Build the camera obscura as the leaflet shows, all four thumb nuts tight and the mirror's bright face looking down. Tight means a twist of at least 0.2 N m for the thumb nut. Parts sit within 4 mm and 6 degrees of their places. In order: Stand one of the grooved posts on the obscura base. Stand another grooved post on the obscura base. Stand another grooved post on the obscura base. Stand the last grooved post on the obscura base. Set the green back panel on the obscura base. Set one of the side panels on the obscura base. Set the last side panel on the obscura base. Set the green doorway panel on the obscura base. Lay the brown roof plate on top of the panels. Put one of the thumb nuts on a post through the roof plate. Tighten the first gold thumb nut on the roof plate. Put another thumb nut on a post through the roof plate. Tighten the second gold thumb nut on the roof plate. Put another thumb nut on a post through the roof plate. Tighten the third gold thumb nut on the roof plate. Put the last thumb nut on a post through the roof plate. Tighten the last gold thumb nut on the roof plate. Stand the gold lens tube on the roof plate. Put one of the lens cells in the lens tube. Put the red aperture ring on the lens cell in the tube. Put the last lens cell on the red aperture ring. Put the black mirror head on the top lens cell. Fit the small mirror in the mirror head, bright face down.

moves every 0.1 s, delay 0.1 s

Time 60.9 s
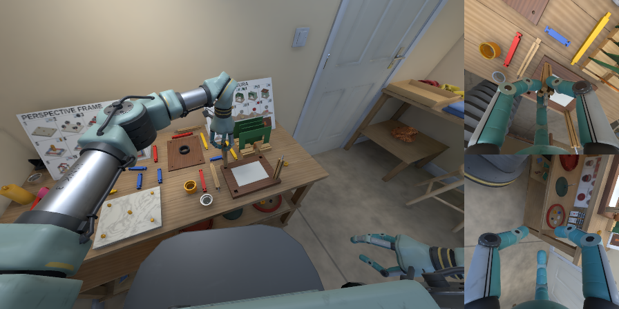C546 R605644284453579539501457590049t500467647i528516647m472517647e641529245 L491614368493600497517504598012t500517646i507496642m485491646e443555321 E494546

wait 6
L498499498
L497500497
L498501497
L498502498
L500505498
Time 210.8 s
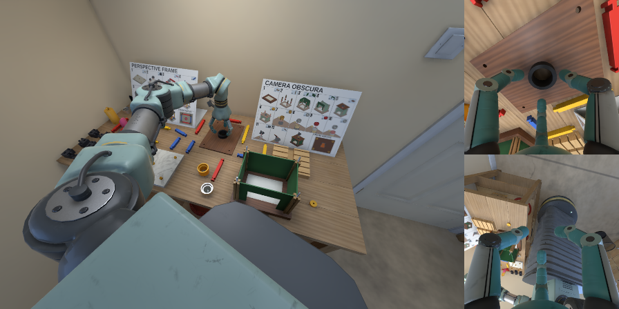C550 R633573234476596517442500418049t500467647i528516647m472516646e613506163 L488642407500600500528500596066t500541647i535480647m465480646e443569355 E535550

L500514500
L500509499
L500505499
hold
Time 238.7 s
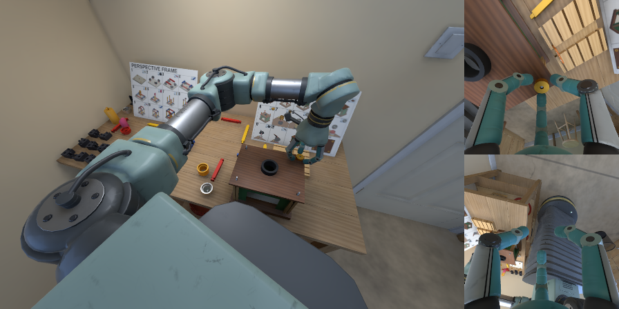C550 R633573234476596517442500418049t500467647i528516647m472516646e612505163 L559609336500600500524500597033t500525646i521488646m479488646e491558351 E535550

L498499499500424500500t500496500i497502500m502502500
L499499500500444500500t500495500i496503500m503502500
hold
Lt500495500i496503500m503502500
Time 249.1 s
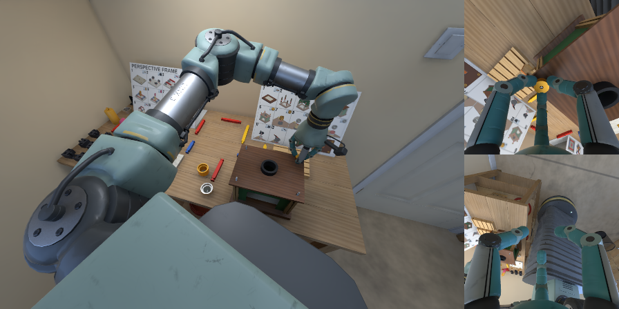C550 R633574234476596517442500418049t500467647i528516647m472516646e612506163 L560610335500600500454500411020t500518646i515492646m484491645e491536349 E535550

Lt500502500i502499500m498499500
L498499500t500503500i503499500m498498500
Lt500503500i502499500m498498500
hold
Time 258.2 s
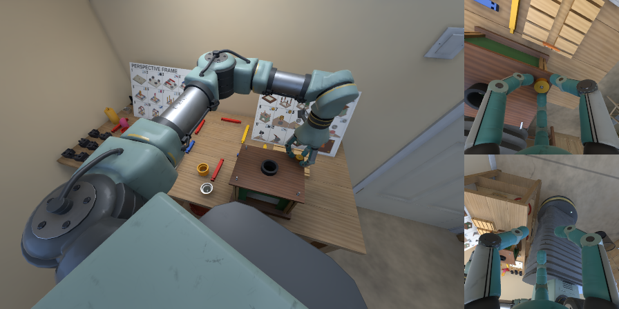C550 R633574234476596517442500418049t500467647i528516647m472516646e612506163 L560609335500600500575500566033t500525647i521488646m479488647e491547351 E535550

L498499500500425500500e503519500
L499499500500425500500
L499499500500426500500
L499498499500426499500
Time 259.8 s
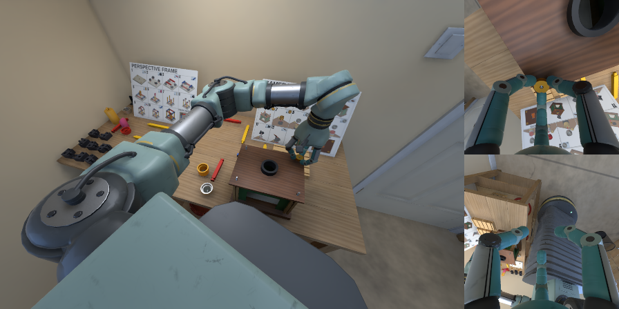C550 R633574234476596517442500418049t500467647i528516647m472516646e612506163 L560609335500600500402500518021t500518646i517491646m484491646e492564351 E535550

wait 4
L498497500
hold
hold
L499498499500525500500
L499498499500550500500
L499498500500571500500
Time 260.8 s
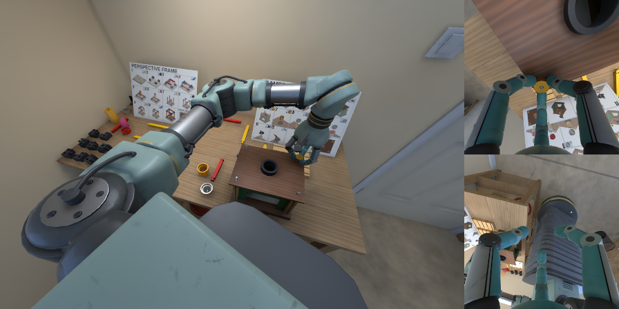C550 R633574234476596517442500418049t500467647i528516647m472516646e612506163 L559609335500600500402500522021t500518646i516491646m484491646e492563351 E535550

L499498500500578500500
L499498500500580500500t500493497i492505496m509504496
L498498499500580500500t500492497i491506495m511505495
L498498499500580500500i490507495e499484500
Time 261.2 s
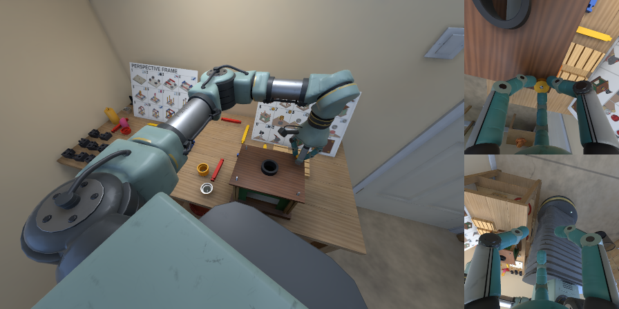C550 R633574234476596517442500418049t500467647i528516647m472516646e612506163 L560609335500600500459500591021t500518646i516490646m484492646e491557351 E535550

L498498499500580500500
L498498499500580500500
L498498499500580500500
L498498499500580500500
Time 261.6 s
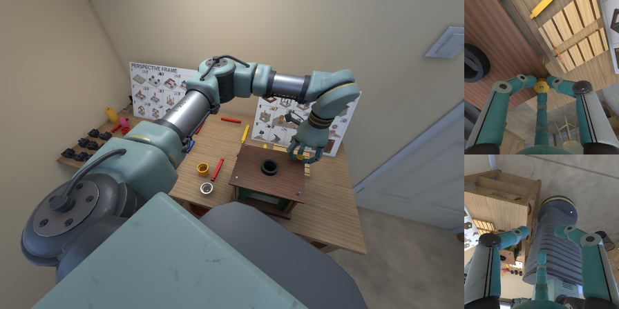C550 R633573234476596517442500418049t500467647i528516647m472516646e612505163 L560609335500600501546500589020t500518646i515491646m484491646e491551351 E535550

L499498500500580500500
L499498500500581500500
L498498500500581500500
L498499500500581500500
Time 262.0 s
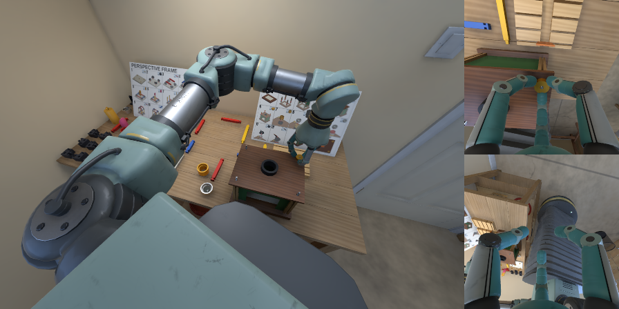C550 R633573234476596517442500418049t500467647i528516647m472516646e612505163 L560609335500600501598500520020t500518646i515491646m483492646e491545351 E535550

L498499500500580500500
L498499500500580500500
L498498500500580500500e502492498
L498498500500580500500
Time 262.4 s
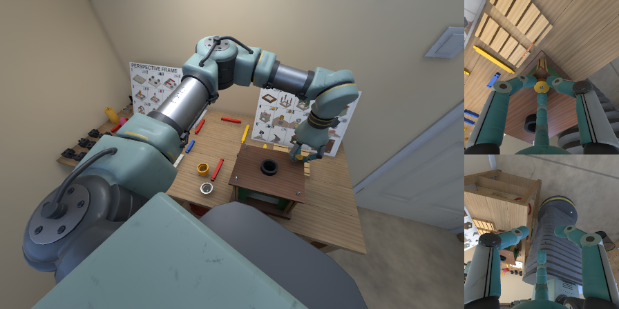C550 R633573234476596517442500418049t500467647i528516647m472516646e612505163 L560609335500600501583500445020t500518646i515491646m484492646e491540350 E535550

L498498499500580500500
L499498499500580500500
L499498499500581500500
L499499499500581500500t500492496i491507495m512504495
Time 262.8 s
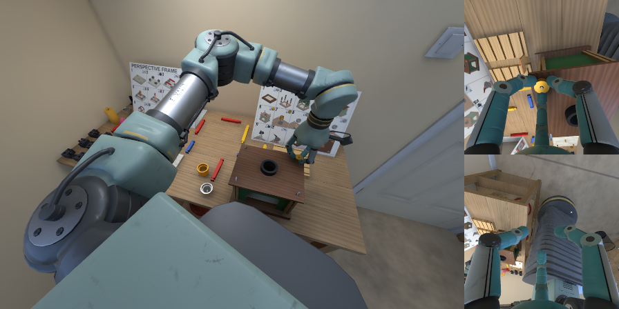C550 R633574234476596517442500418049t500467647i528516647m472516646e612506163 L559609335500600500498500400020t500518646i516491646m484492646e491537349 E535550

L499499500500577500500t500494497i493505496m509503496
L498499500500555500500t500498499i498502499m503501499
L499499500500531500500t500501500i500499500m499500500
Lt500502500i502499500m498499500
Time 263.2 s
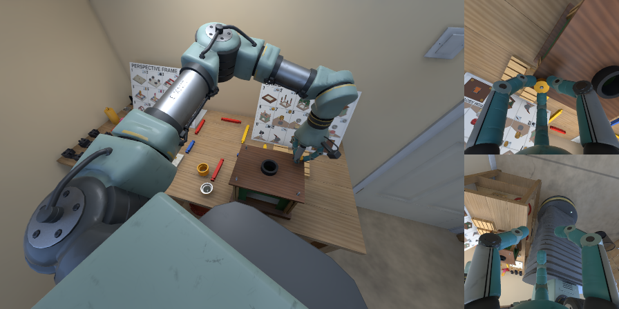C550 R633574234476596517442500418049t500467647i528516647m472516646e612506163 L560609335500600500429500430021t500518646i516491646m483491646e492534349 E535550

Lt500503500i503499500m497498500
Lt500503500i503499500
hold
Lt500502500m499499500
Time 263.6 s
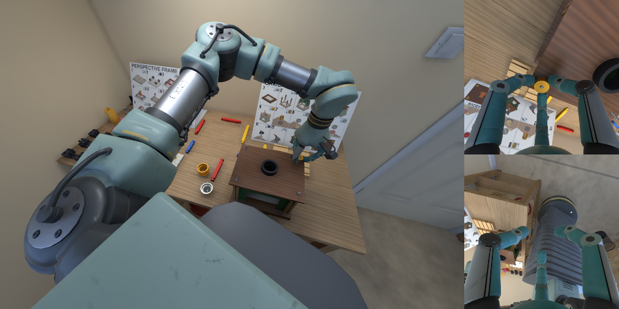C550 R633574234476596517442500418049t500467647i528516647m472516646e612506163 L560610335500600500425500434028t500522646i519489646m480489646e492534348 E535550

L498498499500496500500t500502500i501499500m499499500
L498498499500477500500i501499500
L498498500500455500500
L499499500500437500500i501499501
L499499500500430500500
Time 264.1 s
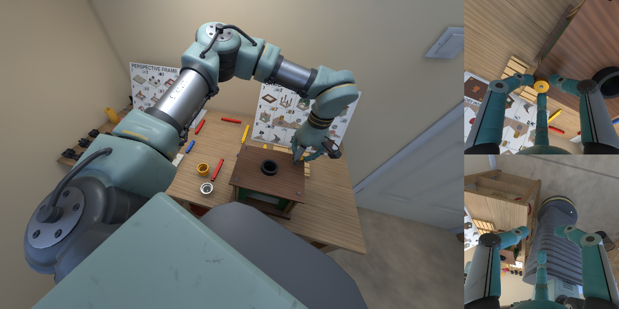C550 R633574234476596517442500418049t500467647i528516647m472516646e612506163 L560609335500600500439500421031t500524646i520488646m479489646e492535349 E535550

L499499500500427500500e499512503
L498498500500427500500
L498499500500426500500t500501501
L498499499500426500500
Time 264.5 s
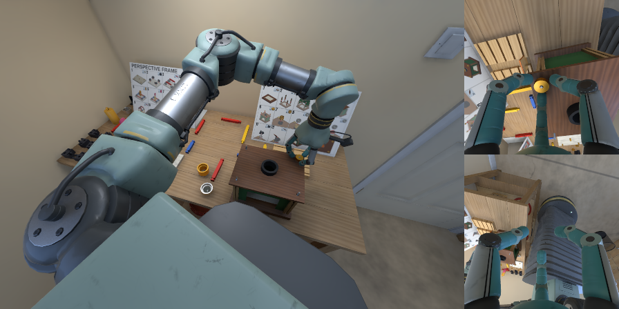C550 R633574234476596517442500418049t500467647i528516647m472516646e612506163 L560609335500600500504500400032t500524646i521487647m479488646e492538349 E535550

L498499499500426500500
L499499499501427500500
L499499500500427500500
L499499500500427500500
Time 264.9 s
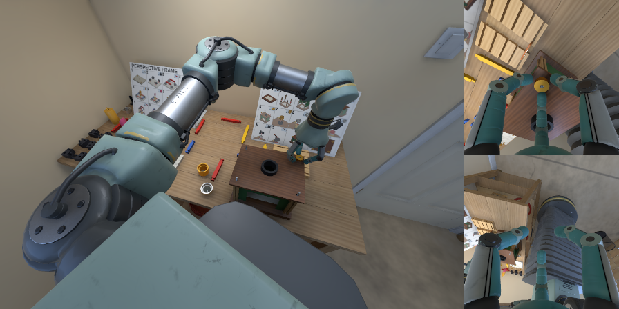C550 R633574234476596517442500418049t500467647i528516647m472516646e612506163 L560609335500600500582500443033t500525647i521487647m479488646e491541350 E535550

L498498500500426499500e501515502
L498499500500426500500
L498499500500426500500
L498499500500426500500
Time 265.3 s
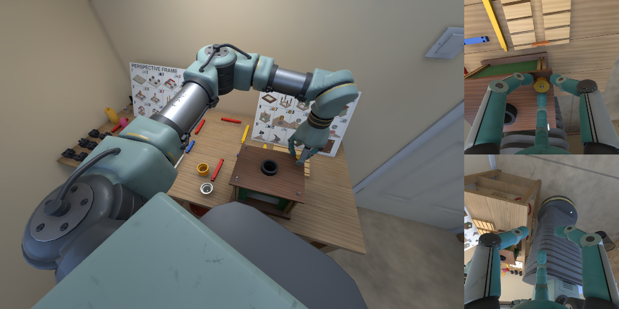C550 R633574234476596517442500418049t500467647i528516647m472516646e612506163 L560609335500600500598500521033t500525647i521487647m479488646e491545351 E535550

L498499500500426500500
L499499499500427500500
L499499499500427500500e503518500
L499499499500427500500
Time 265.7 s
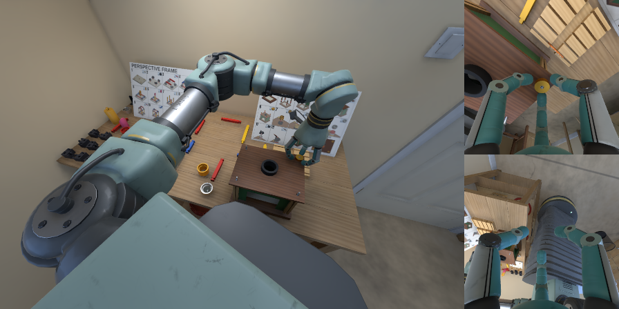C550 R633574234476596517442500418049t500467647i528516647m472516646e612506163 L560609335500600500551500586033t500525647i521487647m479488646e490549351 E535550

L499499499500426500500
L498499499500426500500
L498499499500426500500
L498499499500430500500t500495500i496503500m503501501
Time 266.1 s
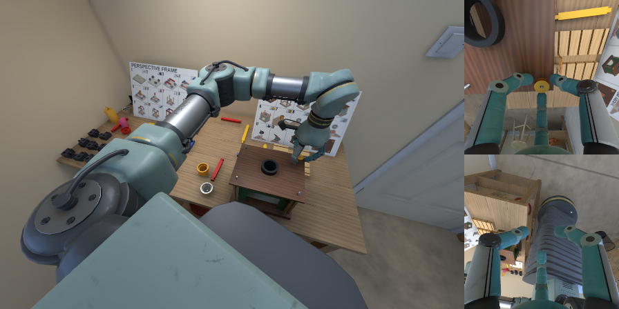C550 R633573234476596517442500418049t500467647i528516647m472516646e612505163 L560609335500600500482500598033t500525647i521487647m479488646e491554351 E535550

L499499500500449500500t500494500i495503500
Lt500494499i495503499m504502500
Lt500495500i495503500m505503500
Lt500497498i496502498m504502498
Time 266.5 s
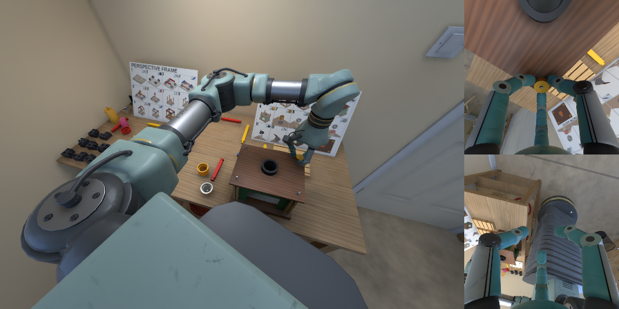C550 R633573234476596517442500418049t500467647i528516647m472516646e612505163 L560609335500600500420500560024t500519647i517490647m482489647e491559351 E535550

Lt500494497i492505496m507504496
L498499499500500500500t500491496i488507494m511507494
hold
hold
Lt500491496
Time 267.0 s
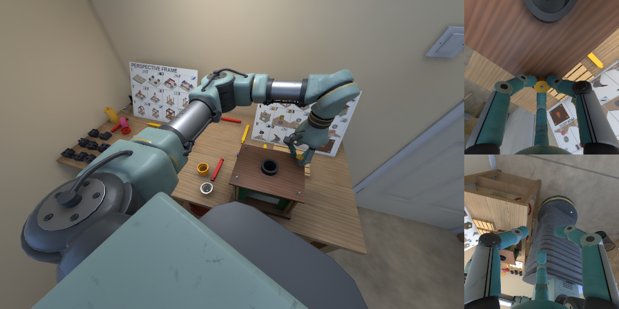C550 R633573234476596517442500418049t500467647i528516647m472516646e612505163 L560609335500600500419500559020t500518646i515491646m484491646e491559351 E535550

Li489506494
Li489507494
hold
hold
L499498500500523500500
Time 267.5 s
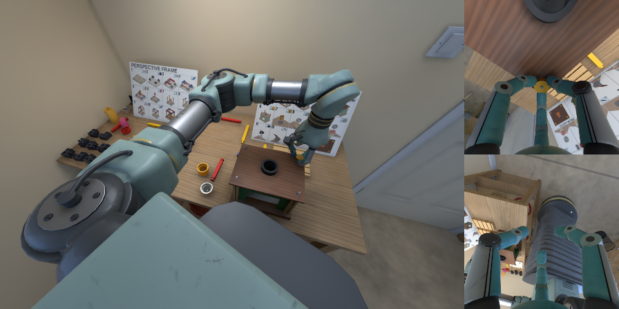C550 R633573234476596517442500418049t500467647i528516647m472516646e612505163 L560609335500600500419500559020t500518646i515491646m484491646e491559351 E535550

L499498500500546500500e500491500
L499498500500566500500
L499498500500572500500
L498498500500574500500
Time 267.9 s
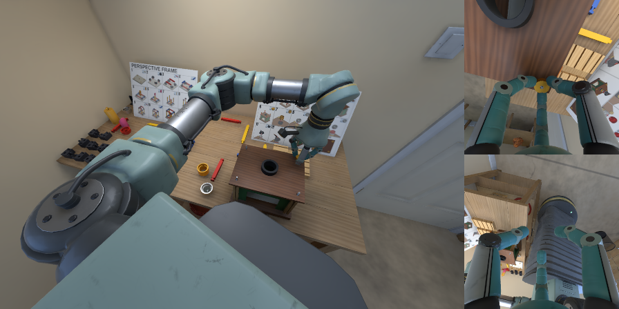C550 R633573234476596517442500418049t500467647i528516647m472516646e612506163 L560610335500600500456500590020t500518646i515490646m483491646e491557351 E535550

L498498500500574500500
L498498500500574500500
L498498500500574500500i490509494m512506495
L498498500500574500500
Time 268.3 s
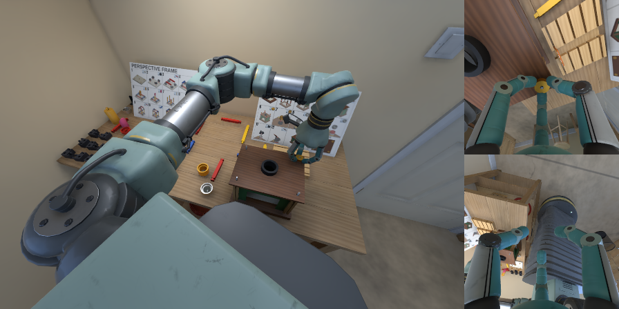C550 R633574234476596517442500418049t500467647i528516647m472516646e612506163 L560610335500600501536500593020t500518646i515490646m483491646e491551351 E535550

L499498499500575500500
L499498499500575500500e502489498
L498498499500575500500
L498498500499574500500
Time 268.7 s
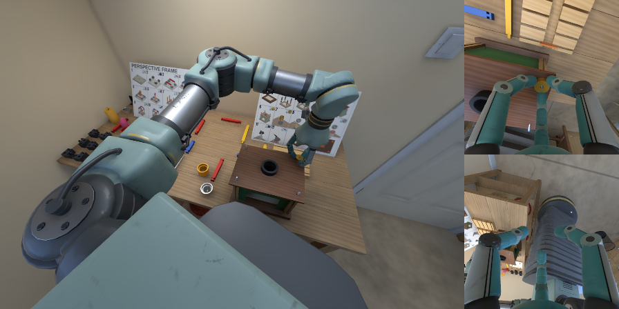C550 R633574234476596517442500418049t500467647i528516647m472516646e612506163 L560610335500600501593500536020t500518646i515491646m484491646e491546351 E535550

L498498500500574500500
L498498500500574500500
L498498499500575500500
L499498499500575500500
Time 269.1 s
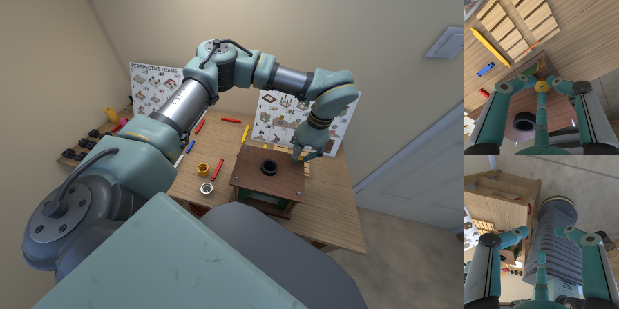C550 R633573234476596517442500418049t500467647i528516647m472516646e612505163 L559609335500600500594500466020t500518646i515491646m484491646e491542350 E535550

L499498499500575500500
L498498499500574500500
L498498500500574500500
L497498500500574500500t500490495i491510494m511504494
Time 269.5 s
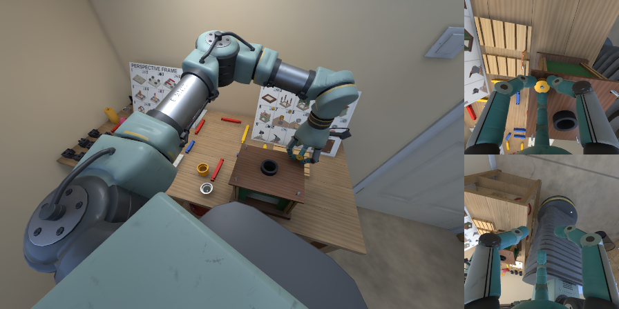C550 R633574234476596517442500418049t500467647i528516647m472516646e612505163 L560609335500600500538500407020t500518646i515490646m484492646e491538349 E535550

L497498500500575500500
L497498500500575500500i492511494m513502494
L497499500500571500500m514499495
L498499500500552500500t500491496i493514494m513497496
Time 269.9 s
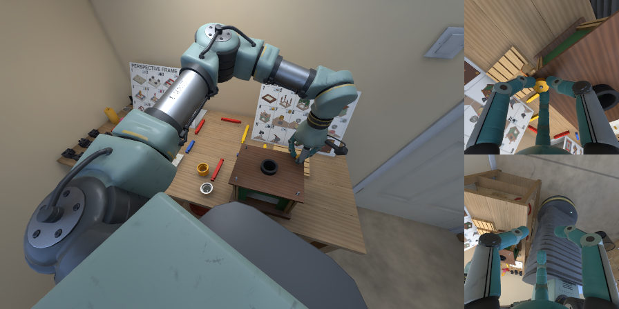C550 R633573234476596517442500418049t500467647i528516647m472516646e612505163 L559609335500600500457500410019t500517646i514489646m483496645e491535349 E535550

Li493516494m513495496
hold
Li494518493m514493496
hold
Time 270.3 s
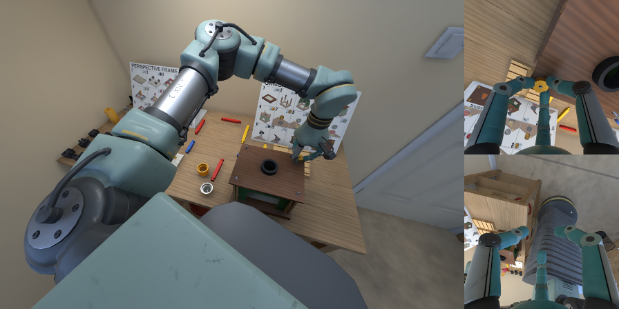C550 R633573234476596517442500418049t500467647i528516647m472516646e612505163 L559609335500600500422500437019t500516646i514487646m483497645e492533348 E535550

L499498500500501500500
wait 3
Lt500494497i492510495m509499497
Lt500498499i498505499m504498499
Lt500501500i501500500m499499500
Lt500502500i503500500m499498500
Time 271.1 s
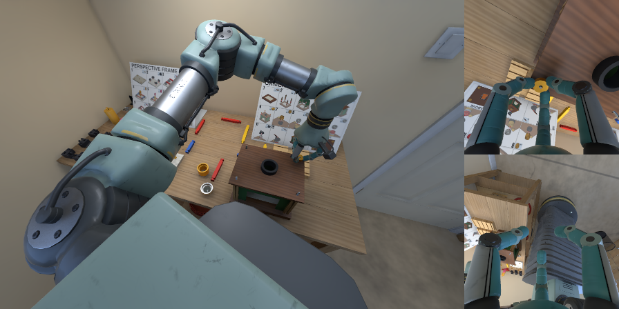C550 R633573234476596517442500418049t500467647i528516647m472516646e612506163 L559609335500600500422500437019t500517646i513487646m483497645e492533348 E535550

Lt500503500i504499500m498497500
Lt500503500i504499500m497497500
hold
Lt500502500i502500500m498497500
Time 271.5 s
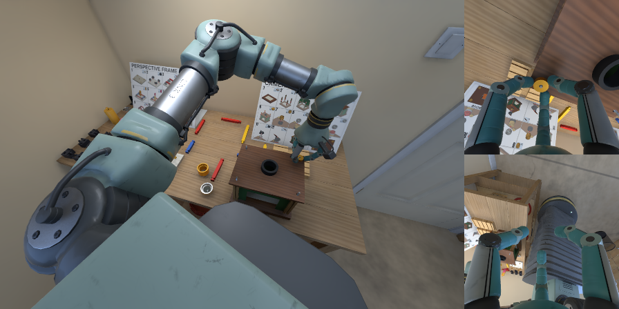C550 R633573234476596517442500418049t500467647i528516647m472516646e612506163 L560609335500600500422500438025t500520646i516486646m481495645e492533348 E535550

L498499499500497500500t500502500i502501500m499496501
L498499500500482500500t500502500i502502500m500495501
L499499500500464500500i502502500
L499499500500449500500e501510502
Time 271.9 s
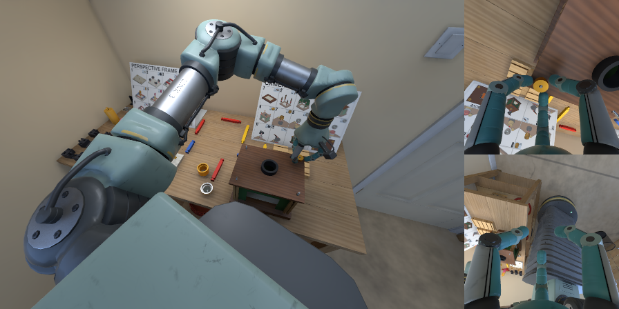C550 R633574234476596517442500418049t500467647i528516647m472516646e612506163 L559609335500600500423500436030t500523646i519486646m479492646e492533348 E535550

L499499499500446500500t500497500i497503500m504500500
L498499499500460500500m504501500
L498499499500477500500t500496500i496503500
Lt500496500i496503500m504502500
